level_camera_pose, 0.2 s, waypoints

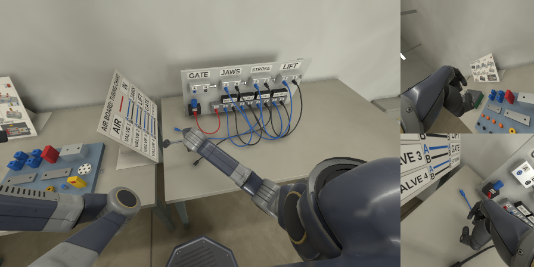R -58 620 446, -2 100 7, -19 -7 98, 10, tips 17 29 107, 18 65 107, 7 43 74, -10 40 66, -22 39 60. L -548 306 199, -47 82 33, 67 57 -47, 9, tips 17 -30 106, 18 -65 108, 7 -43 74, -10 -40 66, -21 -39 59. Base. Head -20 50. Camera 1514, 0 77 64, 100 0 0
R486655361498600507481493598010t500500500i500500500m500500500r500500500l500500500 L363576300453582533567557453009t500500500i500500500m500500500r500500500l500500500 B500500500 E500500

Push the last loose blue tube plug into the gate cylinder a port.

R483655368491599507494493600010t499500499r500500499 Lt500501499i500501500
